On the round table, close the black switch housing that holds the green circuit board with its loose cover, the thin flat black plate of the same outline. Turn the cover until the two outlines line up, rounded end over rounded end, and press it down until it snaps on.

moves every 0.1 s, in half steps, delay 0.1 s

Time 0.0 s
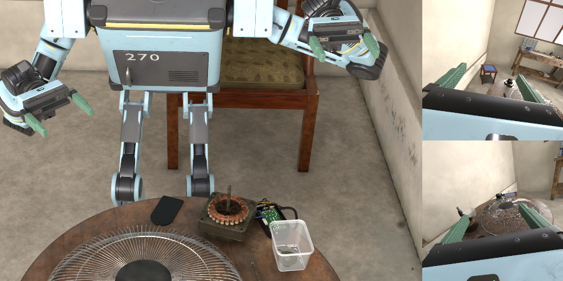C536 R427715563566507425425505434110e375771649 L582672566517507402402501483110e615721654

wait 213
L491518492509498502460
L479540485517498504460
L470558480522498505460
L465572479526496509460e504462483
L460588482532494508460e488494451
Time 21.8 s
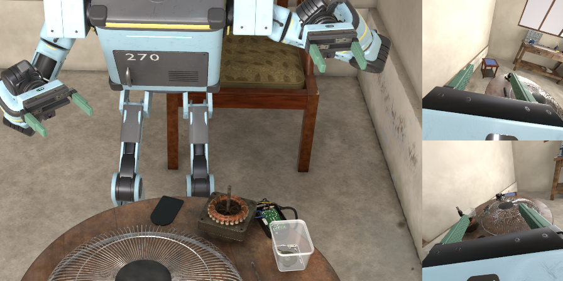C536 R427715563566507425425505434110e375771649 L577681562519520404402500481067e617713653

L452598483536494509460e475526427
L446604486538496511460e464544421
L448604491536496509469e460546430
L450606497536494509500e467532446
L449608502536494509500e476516460
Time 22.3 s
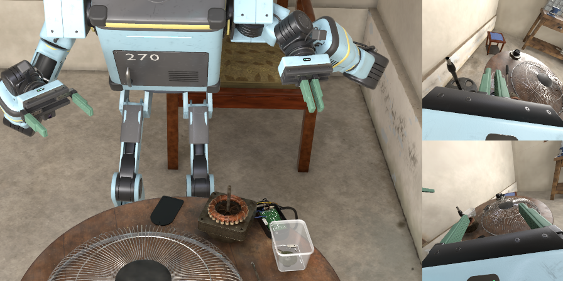C536 R427715563566507425425505434110e375771650 L564708559520552417403498476000e609722635

L454610506536496509500e482508472
L457608508536496509500e485506474
L459608512535494511500e484510479
L464610515534494510500e480526483
L470610517535496508500e478536489
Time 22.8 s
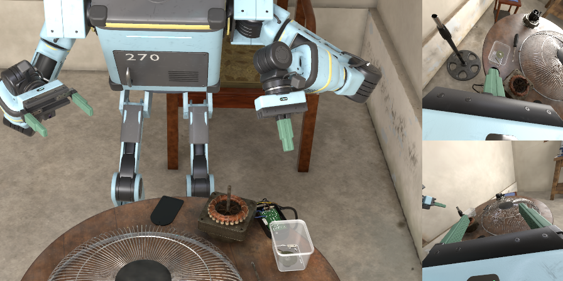C536 R427715563566507425425505434110e375771649 L552737561518577439405499470000e604726629

L473606519532496508500
L480592517523496506500
L487576513512498505500
L492558509
L498540506
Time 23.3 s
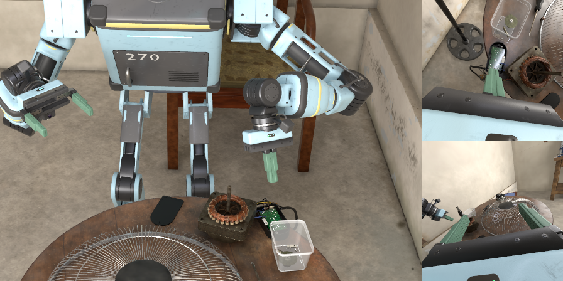C536 R427715563566507425425505434110e375771649 L546762565515589457406500467000e600734630

L500522503
hold
hold
hold
hold
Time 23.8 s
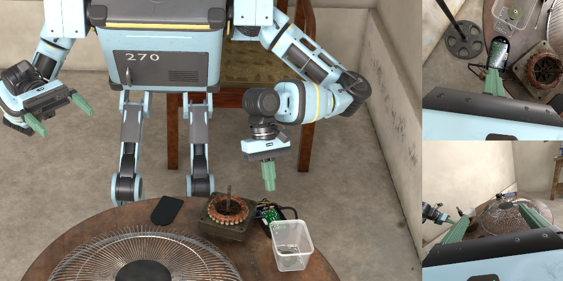C536 R427715563566507425425505434110e375771649 L546766566515589457406500467000e601735631

hold
hold
hold
hold
hold
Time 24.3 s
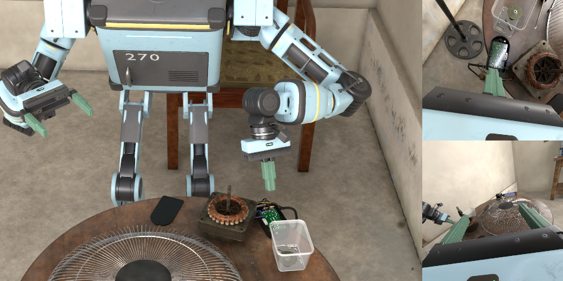C536 R427715563566507425425505434110e375771649 L546766566515589457406500467000e601735631

hold
hold
hold
hold
hold
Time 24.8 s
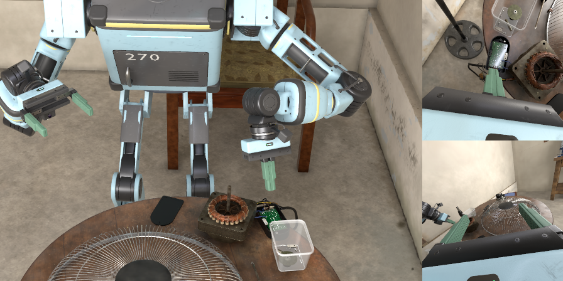C536 R427715563566507425425505434110e375771649 L546766566515589457406500467000e601735631

hold
hold
hold
hold
hold
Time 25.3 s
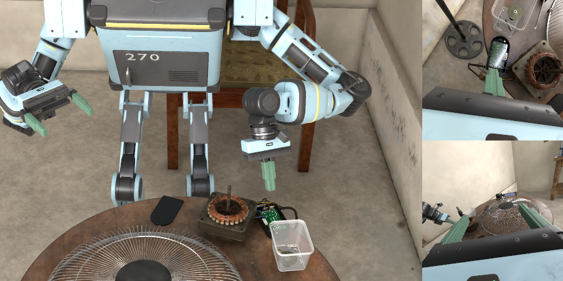C536 R427715563566507425425505434110e375771649 L546766566515589457406500467000e601735631

hold
hold
hold
hold
hold
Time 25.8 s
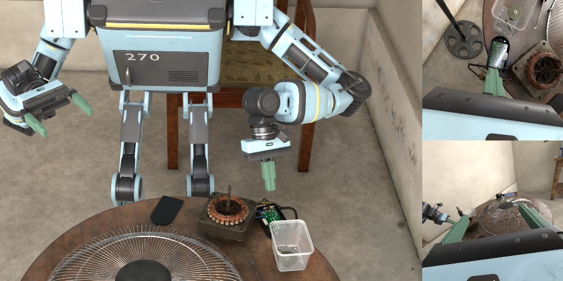C536 R427715563566507425425505434110e375771649 L546766566515589457406500467000e601735631

hold
hold
hold
hold
hold
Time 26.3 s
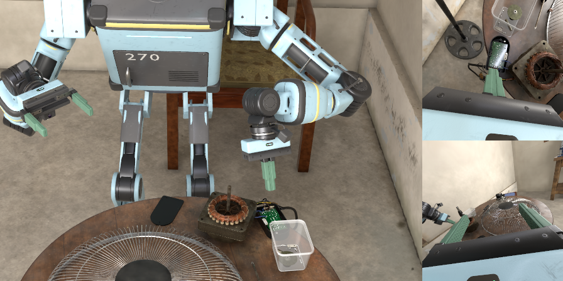C536 R427715563566507425425505434110e375771649 L546766566515589457406500467000e601735631

hold
hold
hold
hold
hold
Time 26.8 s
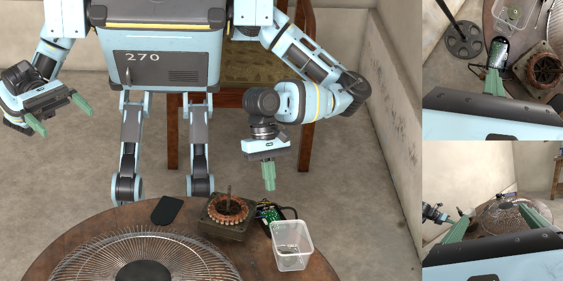C536 R427715563566507425425505434110e375771649 L546766566515589457406500467000e601735631

hold
hold
hold
hold
hold
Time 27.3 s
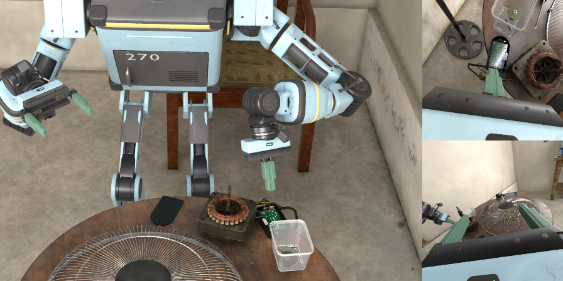C536 R427715563566507425425505434110e375771649 L546766566515589457406500467000e601735631

hold
hold
hold
hold
hold
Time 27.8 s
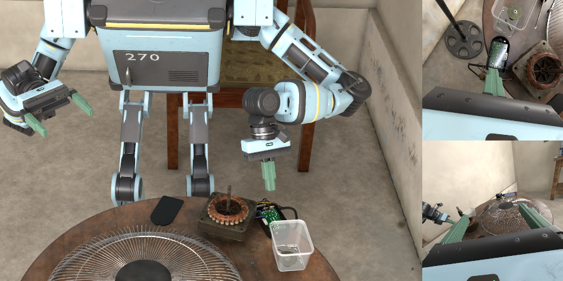C536 R427715563566507425425505434110e375771649 L546766566515589457406500467000e601735631

hold
hold
hold
hold
hold
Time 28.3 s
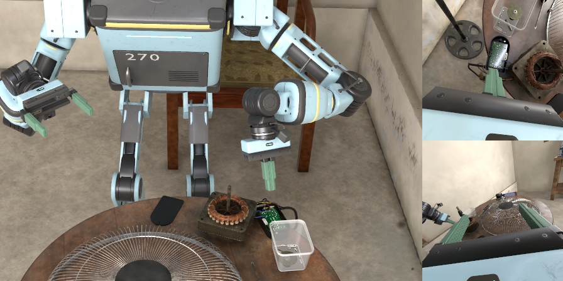C536 R427715563566507425425505434110e375771649 L546766566515589457406500467000e601735631

hold
hold
hold
hold
hold
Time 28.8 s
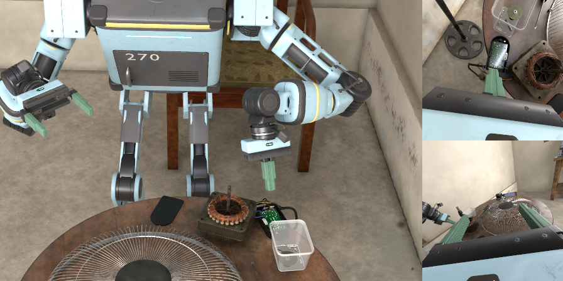C536 R427715563566507425425505434110e375771649 L546766566515589457406500467000e601735631

hold
hold
hold
hold
hold
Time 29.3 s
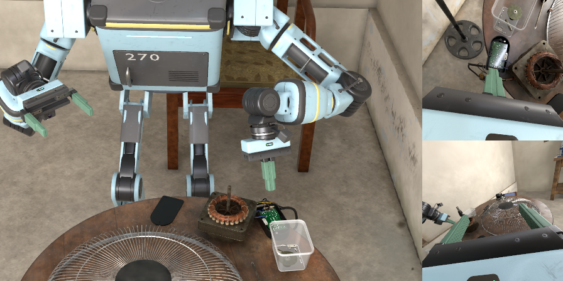C536 R427715563566507425425505434110e375771649 L546766566515589457406500467000e601735631

hold
hold
hold
hold
hold
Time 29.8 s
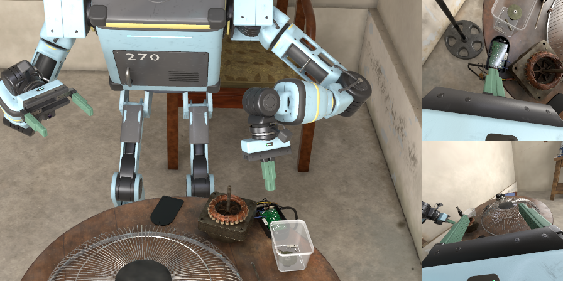C536 R427715563566507425425505434110e375771649 L546766566515589457406500467000e601735631

hold
hold
hold
hold
hold
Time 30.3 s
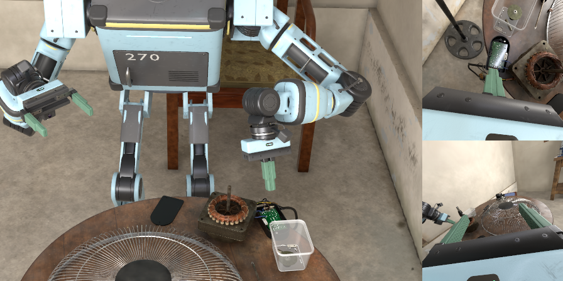C536 R427715563566507425425505434110e375771649 L546766566515589457406500467000e601735631

L496512489501498498500
L492524478
L492530478
L496530483
L499526492
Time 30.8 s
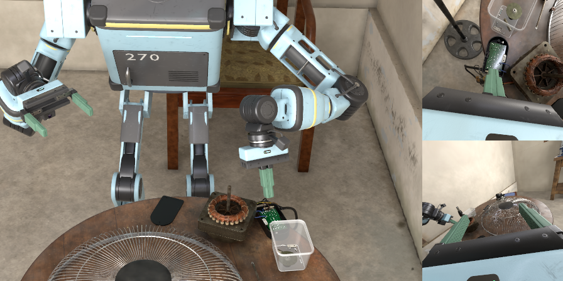C536 R427715563566507425425505434110e375771649 L545771562516589458406501466000e598738629

L498520496
hold
L500504500
hold
hold
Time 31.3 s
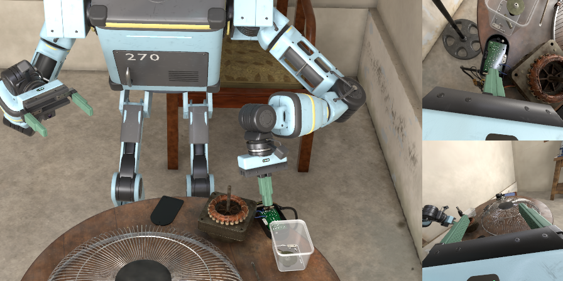C536 R427715563566507425425505434110e375771649 L545774561516589458406501466000e597739630

hold
hold
L500502500
L501504498500500503500
L501506498
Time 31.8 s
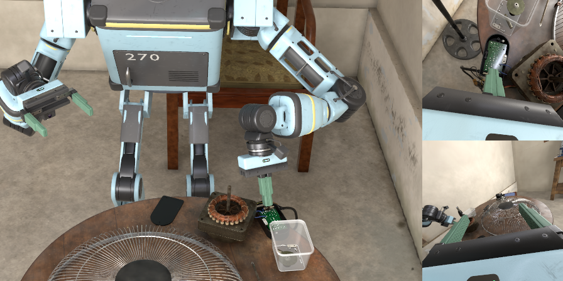C536 R427715563566507425425505434110e375771649 L545775561516589457406500466000e597739630

L500506500
L500506500
L500504500
L500504500
L500506500
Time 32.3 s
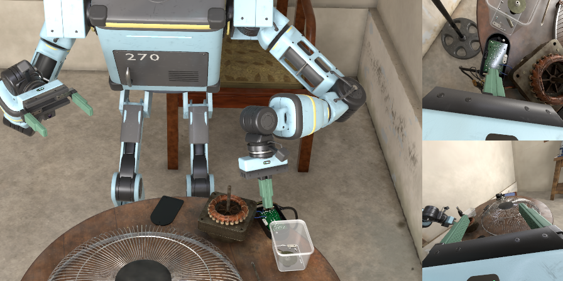C536 R427715563566507425425505434110e375771649 L545776561515589458406500466000e597739631

L500506500
L500506500
L500508500
L500508500
L500508500
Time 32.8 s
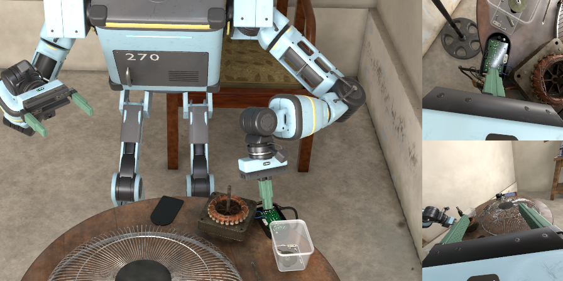C536 R427715563566507425425505434110e375771649 L545777561515589457406500466000e597740631

L500500500
hold
hold
hold
hold
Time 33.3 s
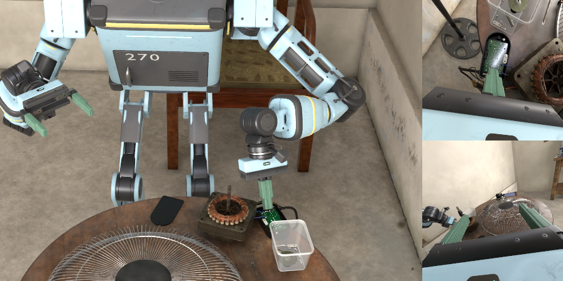C536 R427715563566507425425505434110e375771649 L545777561515589457406500466000e597740631

hold
hold
hold
hold
hold
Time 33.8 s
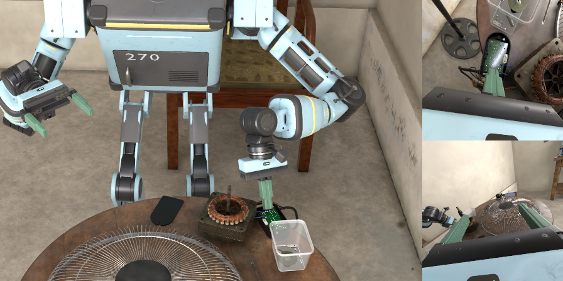C536 R427715563566507425425505434110e375771649 L545777561515589458406500466000e597740631

hold
hold
hold
hold
hold
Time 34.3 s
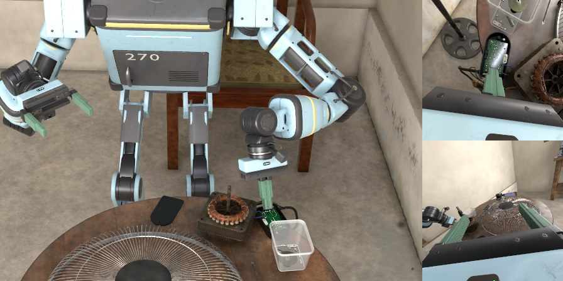C536 R427715563566507425425505434110e375771649 L545777561515589458406500466000e597740631

hold
hold
hold
hold
hold
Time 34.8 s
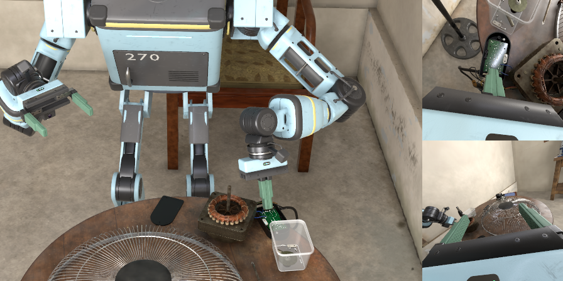C536 R427715563566507425425505434110e375771649 L545777561515589458406500466000e597740631

hold
hold
hold
hold
hold
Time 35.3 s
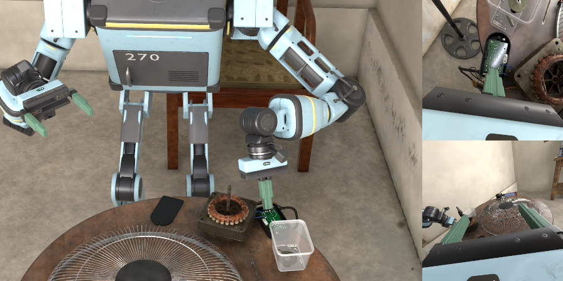C536 R427715563566507425425505434110e375771649 L545777561515589458406500466000e597740631

hold
hold
hold
hold
hold
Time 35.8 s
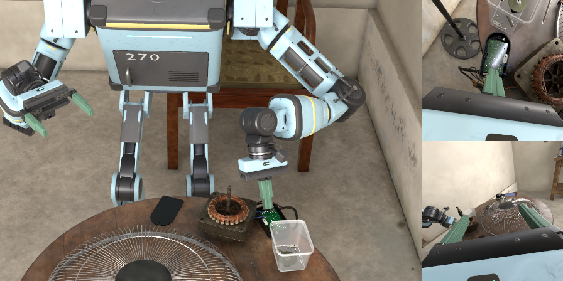C536 R427715563566507425425505434110e375771649 L545777561515589458406500466000e597740631

hold
hold
hold
L498494499501498498500
L500488497506498499500
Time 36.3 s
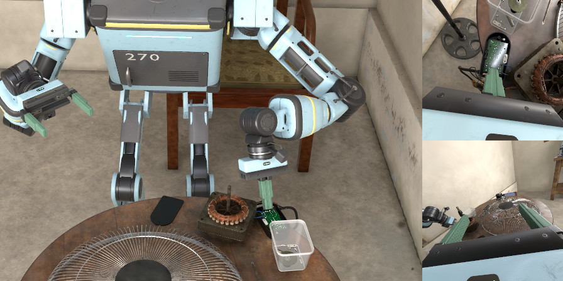C536 R427715563566507425425505434110e375771649 L545777561515589458406500466000e597740631

L501484496515498504500
L501484493525500510500
L496488489532500511500
L490494487534500513500
L489500488535500514500e476486460
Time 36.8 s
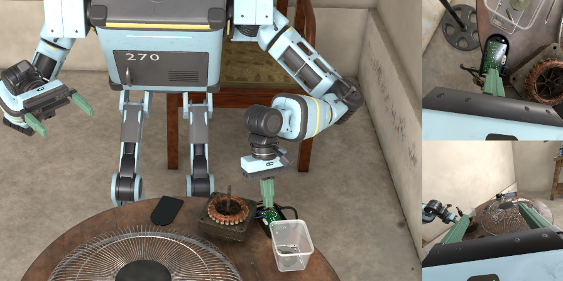C536 R427715563566507425425505434110e375771649 L545773559509597477406501465000e593738623

L491506490534500513500e481478461
L492510491526500509500e486480470
L495512493516500506500e493486484
L500510497507500504500e499490494
L500508500e503492500
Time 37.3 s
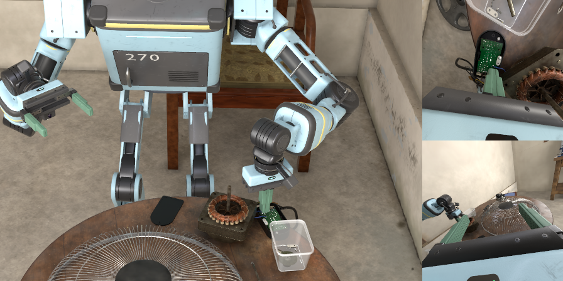C536 R427715563566507425425505434110e375771649 L543775557501600500406501465000e590734616

Le504494501
hold
hold
hold
hold
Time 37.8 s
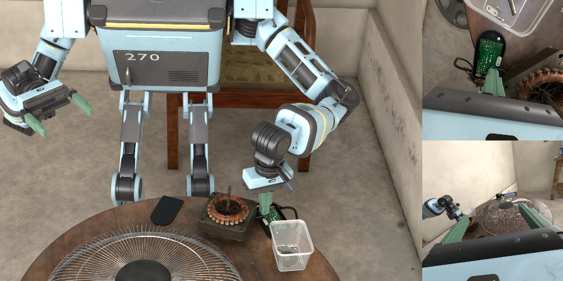C536 R427715563566507425425505434110e375771649 L543776557500600500406500465000e590733616

hold
hold
L503504500
L503506500
hold
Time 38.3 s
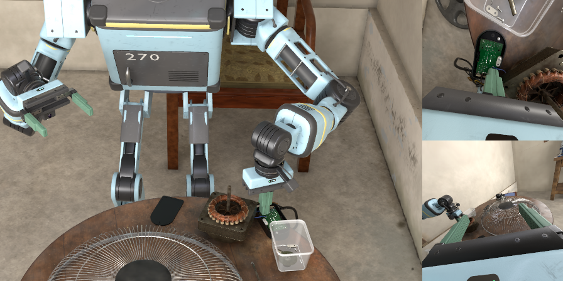C536 R427715563566507425425505434110e375771649 L543776557500600500406500465000e590733616

L500504500
L500506500
hold
L500506500
L500508500
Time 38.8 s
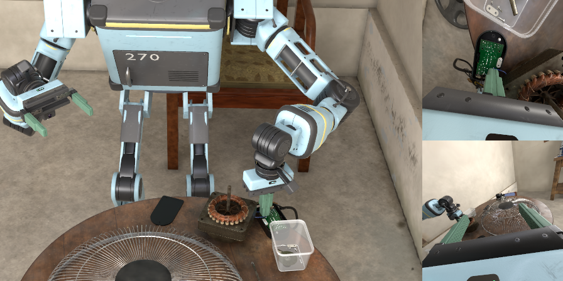C536 R427715563566507425425505434110e375771649 L543777557500600500406500465000e590733617

hold
L502508501
L502510501
L500500500
hold
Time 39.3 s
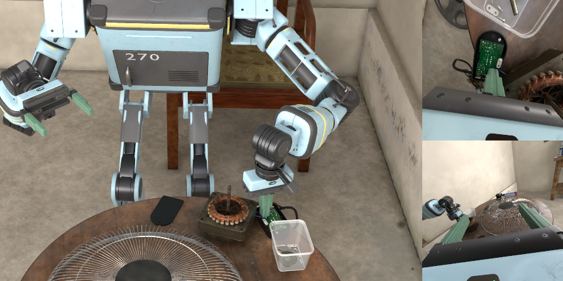C536 R427715563566507425425505434110e375771650 L543778557500600500406500465000e590733617

hold
hold
hold
hold
hold
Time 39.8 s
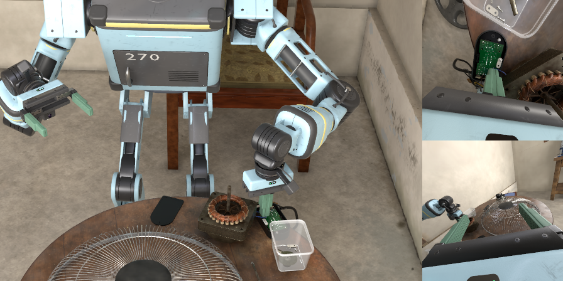C536 R427715563566507425425505434110e375771649 L543777557500600500406500465000e590733617

hold
hold
L502496501
L502488501499498502500
L503486503499488502500
L503488503500470500500
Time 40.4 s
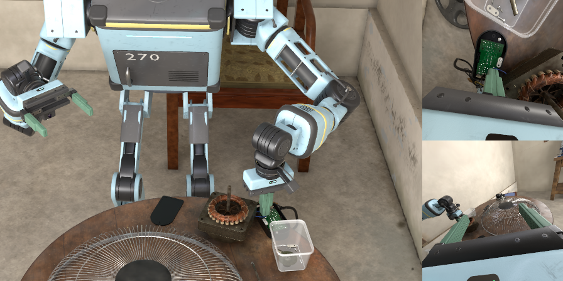C536 R427715563566507425425505434110e375771649 L543776557500600500406500465000e590733617

L502492501500436500500
L498496499500408500514
L500500500502396501513
L500502500502392501500
L500500500500392500500
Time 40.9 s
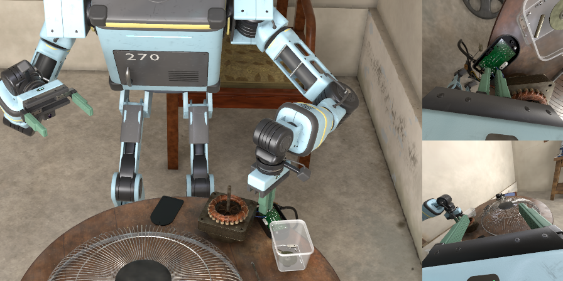C536 R427715563566507425425505434110e375771649 L543775557500600500445500416013e589736617

L500500500500398500500
L498500499500420500500e496506499
L496504499502448501500e501492496
L497504497500464500500
L497504500500472500500
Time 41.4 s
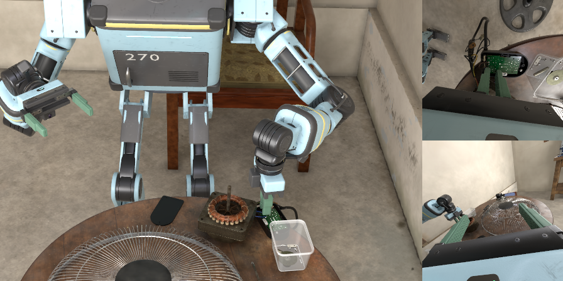C536 R427715563566507425425505434110e375771649 L543775557500600500522500402013e588738618

L497504500500484500500
hold
hold
hold
L500502500500496500497
